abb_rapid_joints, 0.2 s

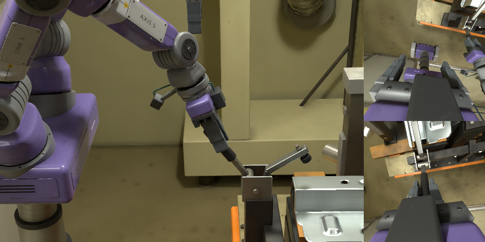R joints 3 23 13 120 -60 31 56, 474 -151 1100, 38 0 -93, 0 -100 0, 27. L joints -25 20 2 87 -19 83 30, 422 74 1289, 0 0 -100, 0 -100 0, 94. Torso joints 343. Camera 471 -1254 1744, -6 88 -47, 100 4 -5
T_ROB_R: MoveAbsJ [3.3,22.6,13.1,120.2,-60.5,30.9,55.5], vmax, fine, tool0;
T_ROB_R: g_MoveTo 26.6;
T_ROB_L: MoveAbsJ [-24.9,19.9,1.6,87.0,-18.6,82.8,30.4], vmax, fine, tool0;
T_ROB_L: g_MoveTo 94.0;
Set_torso [343.5];

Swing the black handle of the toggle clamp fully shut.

T_ROB_R: MoveAbsJ [3.5,23.3,13.5,118.7,-59.6,31.6,54.2], vmax, fine, tool0;
T_ROB_R: g_MoveTo 21.5;
T_ROB_L: MoveAbsJ [-24.9,20.0,1.6,86.9,-18.6,82.8,30.4], vmax, fine, tool0;
